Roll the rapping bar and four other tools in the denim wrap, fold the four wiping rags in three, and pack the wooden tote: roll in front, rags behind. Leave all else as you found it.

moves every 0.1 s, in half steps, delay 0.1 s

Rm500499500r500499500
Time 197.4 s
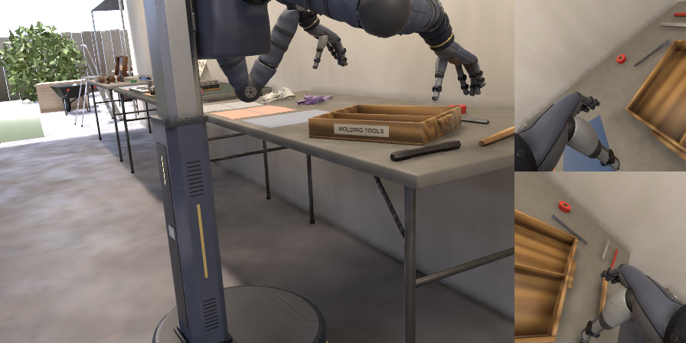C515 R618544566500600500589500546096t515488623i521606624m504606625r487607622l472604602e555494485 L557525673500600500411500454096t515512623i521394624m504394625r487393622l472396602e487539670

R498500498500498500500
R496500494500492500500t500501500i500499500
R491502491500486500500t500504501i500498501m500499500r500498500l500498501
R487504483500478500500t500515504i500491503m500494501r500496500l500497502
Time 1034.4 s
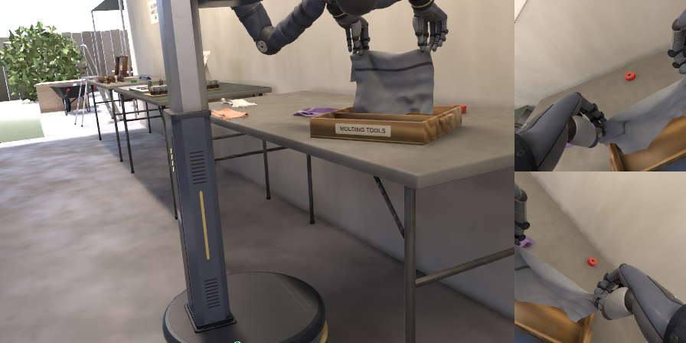C515 R615516612501599512564490576000t516544621i521558624m504558624r488556622l473557609e552482525 L578516644512599504436511424000t515457622i521444626m505445624r488449622l473448609e508502681

hold
hold
hold
hold
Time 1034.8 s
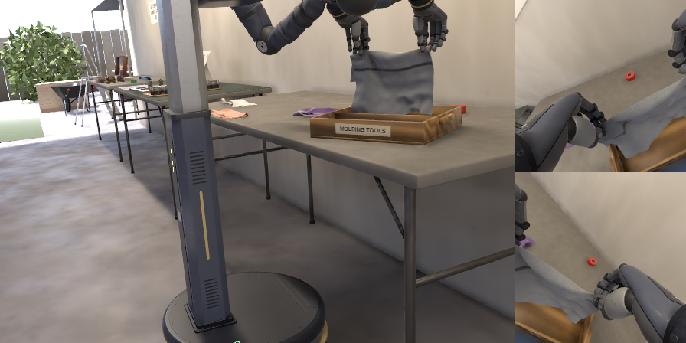C515 R615516612501599512564490576000t516544621i521558624m504558624r488556622l473557609e552482525 L578516644512599504436511424000t515457622i521444626m505445624r488449622l473448609e508502681

hold
hold
hold
hold
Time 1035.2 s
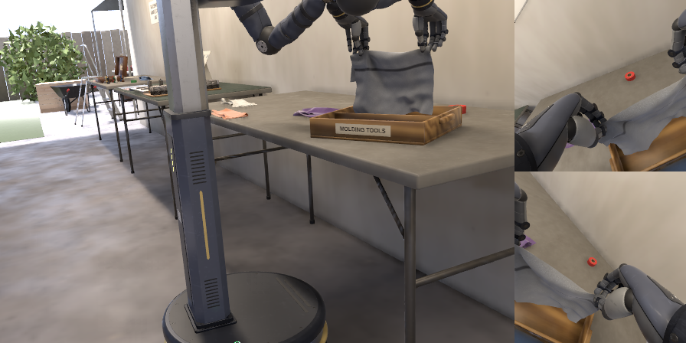C515 R615516612501599512564490576000t516544621i521558624m504558624r488556622l473557609e552482525 L578516644512599504436511424000t515457622i521444626m505445624r488449622l473448609e508502681

R498502498 L498504500
R496504494 L498508498e500498504
R491508491 L496512494e500500504
R489512487 L493516492
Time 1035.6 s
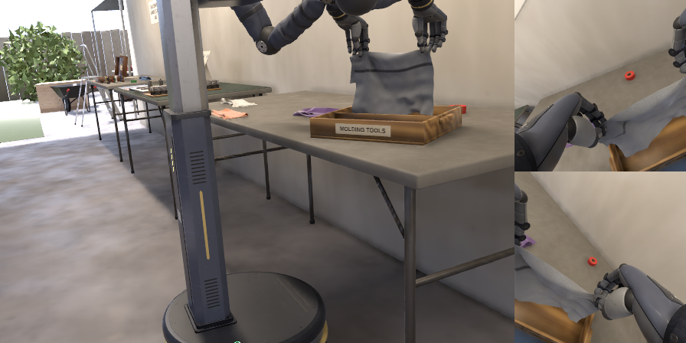C515 R614517612501599512564490576000t516544621i521558624m504558624r488556622l473557609e551482524 L577517644513599504436511424000t515457622i521444626m505445624r488449622l473448609e508502681

R487516485 L491522493
R487516487 L491524493
R491520491 L494524494
R495522492 L496524494
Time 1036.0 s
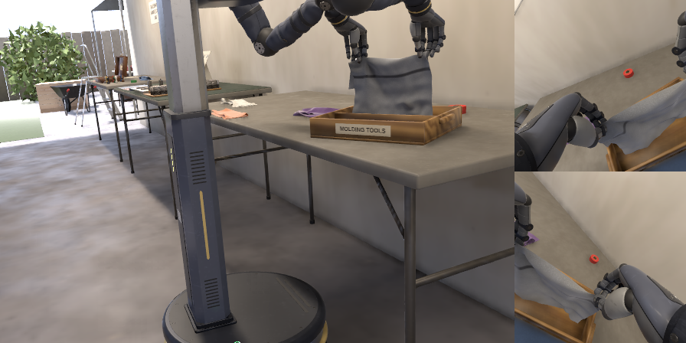C515 R612520609501599512564490576000t516544621i521558624m504558624r488556622l473557609e548482521 L576522642512599504436511424000t515457622i521444626m505445624r488449622l473448609e506503681

R498524494 L496524498
R498522496 L498524498
R500522500 L500522500
R500522502 L500522502
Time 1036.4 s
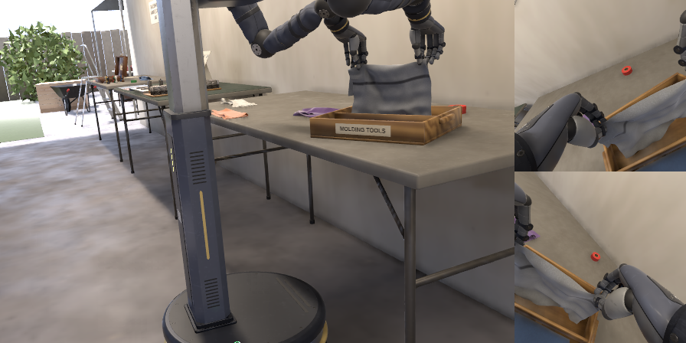C515 R611525608501599512564490576000t516544621i521558624m504558624r488556622l473557609e547483521 L575527641512599504436511424000t515457622i521444626m505445624r488449622l473448609e504504681

R504522506 L502522504
R509522511 L505522508
R513522515 L507524512
R513522517500500498500 L509526513
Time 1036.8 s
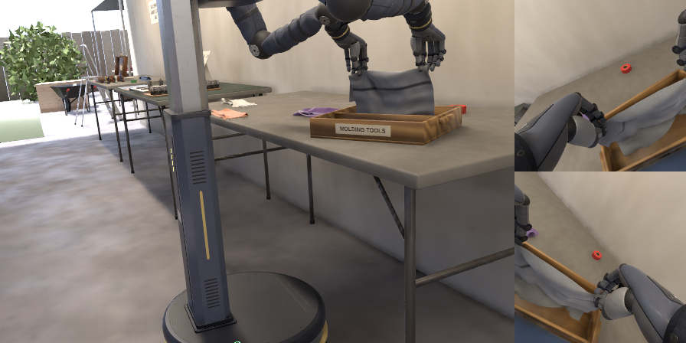C515 R613530609501599512564490576000t516544621i521558624m504558624r488556622l473557609e546485523 L576532642512599504436511424000t515457622i521444626m505445624r488449622l473448609e503505681

R515522519502500498500 L513526515
R518524521502500498500 L517526519502500498500e505494516
R518526525502500498500 L518526521e512490523
R520528525502500496500 L518526523502500498500e510492521
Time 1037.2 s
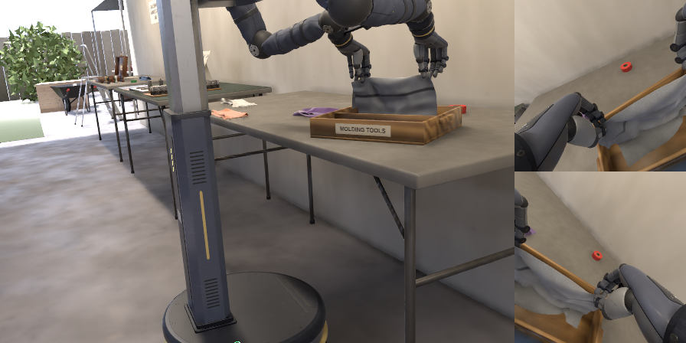C515 R616535613502599513564488576000t516544621i521558624m504558624r488556622l473557609e548487528 L579538646513599505436512424000t515457622i521444626m505445624r488449622l473448609e502505683

R520528525504500496500 L518526523502500498500e505498514
R520528523504500498500 L518526521504500498500e503498510
R518528521506500496500 L518526523504500496500
R517528519506500496500 L518526521504500496500
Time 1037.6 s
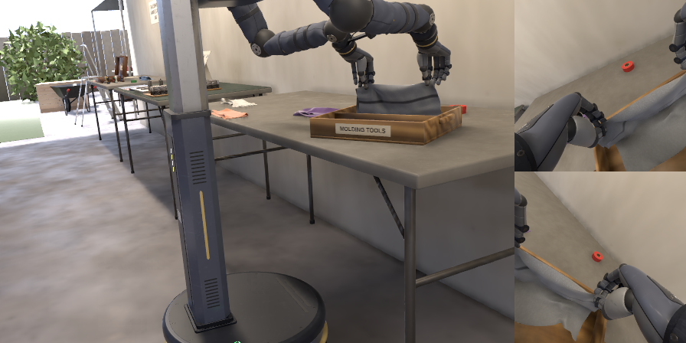C515 R621541619504599516564485576000t516544621i521558624m504558624r488556622l473557609e549490534 L583543651515599507436515425000t515457622i521444626m505445624r488449622l473448609e504504687

R517530519504500496500 L518528521506500496500
R517530519504500496500 L515530519506500496500
R513528515504500496500 L513528517504500496500
R509524509504500496500 L509524511504500496500
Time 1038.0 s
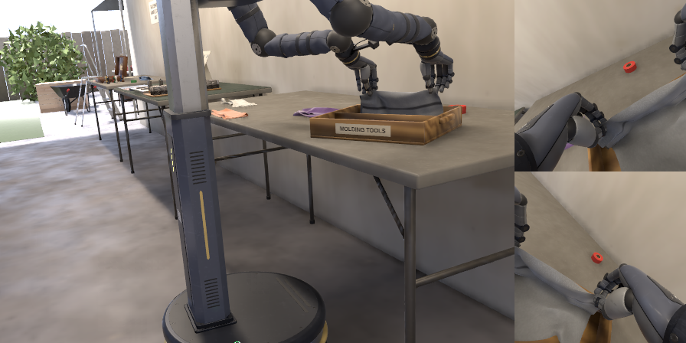C515 R624548623507598519563481575000t516544621i521558624m504558624r488556622l473557609e550493540 L587550655518598510437519425000t515457622i521444626m505445624r488449622l473448609e504503688

R504516506 L502516506502500498500i499510496
R500510502 L500508502
R500504500
hold
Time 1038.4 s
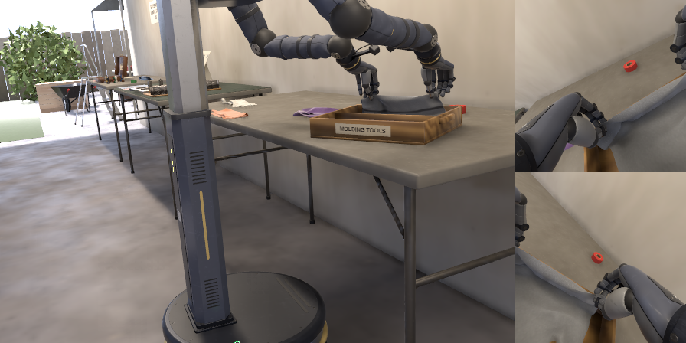C515 R625551624509598520563479575000t516544621i521558624m504558624r488556622l473557609e551494542 L588553657519598511437521425000t515457622i521444625m505445624r488449622l473448609e504504688

L500500500
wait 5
L498500500
R498504498 L496502496
R494506494498500502500 L494506494
R489512489 L491510489498500502500
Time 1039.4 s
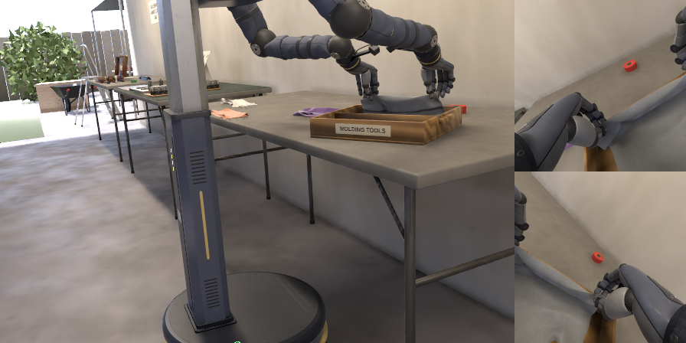C515 R625551624509598520563479575000t516544621i521558624m504558624r488556622l473557609e550494542 L588553656519598511437521425000t515457622i521444625m505445624r488449622l473448609e503504687

R485516485496502504500 L487514485496500504500
R480520479494502504500 L485516481494500504500
R480520477494500504500 L485520481494500504500
R478524476494500506500 L484522479494500504500
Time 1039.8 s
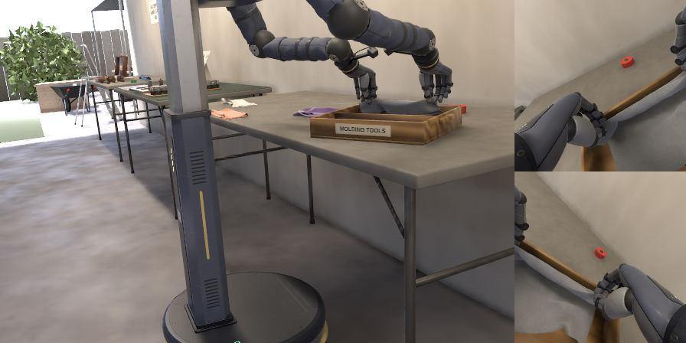C515 R622554621506598517564483575000t516544621i521558624m504558624r488556622l473557609e549494540 L585556653516598509436518425000t515457622i521444625m505445624r488449622l473448609e502505686

R478524478492500507500 L482524477492500505500
R478524478494500504500 L482524479492500505500
R480524477494500504500 L481522481494500504500e495502492
R482522479 L481520481496500504500e497502492
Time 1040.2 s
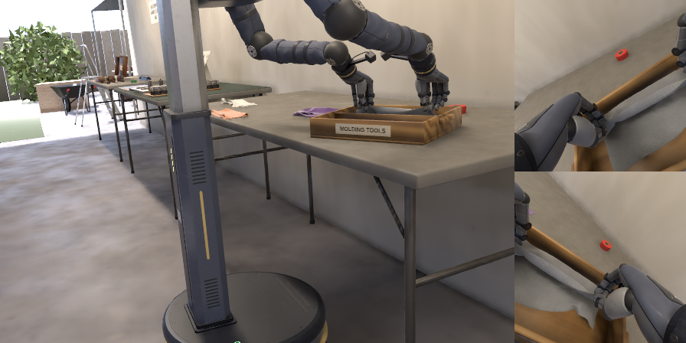C515 R618560615502599513564489576000t516544621i521558624m504558624r488556622l473557609e546494537 L581561649513599504436512424000t515457622i521444625m505445624r488449622l473448609e500506683

R485522481496500502500 L483518481
R485522481 L485518483498500502500
R487518483498500502500 L489514485496500502500
R489514489 L491510489
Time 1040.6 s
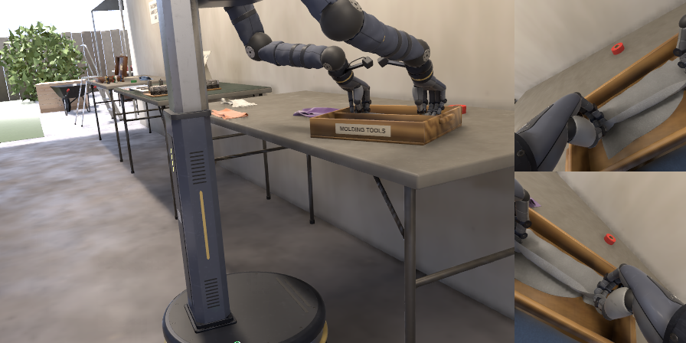C515 R614564611500599510565492576000t516544621i521558624m504558624r488556622l473557609e544494535 L578565645511599502436509424000t515457622i521444625m505445624r488449622l473448609e499506681

R493510492 L493506492
hold
L500502500
hold
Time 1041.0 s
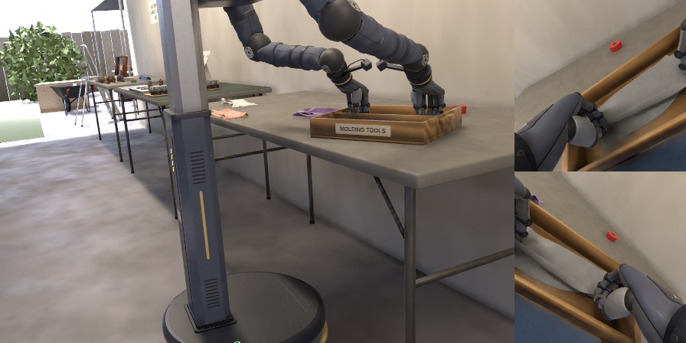C515 R612567609499599510565493576000t516544621i521558624m504558624r488556622l473557609e543494534 L576566643510599501436507424000t515457622i521444625m505445624r488449622l473448609e498507680

L500500500
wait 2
L500500498
Lt501493498i500507498m500501500r500498500l499498500
L498500496t500501501i500501499m500498501r500494500l499495500
